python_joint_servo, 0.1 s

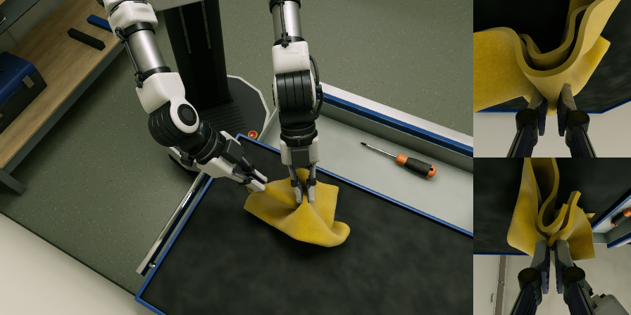R joints 118 -10 53 53 -45 -80, 789 -22 1089, 37 57 -74, -85 53 -1, 4. L joints 114 -16 43 -2 -37 -3, 835 65 1068, 56 -3 -83, 30 94 17, 9. Torso joints 700. Camera 1087 -117 1766, -47 9 -88, 28 96 -5
right.servo_j([2.064, -0.176, 0.928, 0.918, -0.789, -1.394])
right.gripper.move(0.004)
left.servo_j([1.992, -0.286, 0.754, -0.030, -0.638, -0.046])
left.gripper.move(0.009)
torso.move(0.700)

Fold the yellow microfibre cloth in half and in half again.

right.servo_j([2.080, -0.149, 1.003, 0.951, -0.768, -1.473])
right.gripper.move(0.000)
left.servo_j([1.949, -0.323, 0.709, -0.074, -0.671, 0.023])
left.gripper.move(0.005)
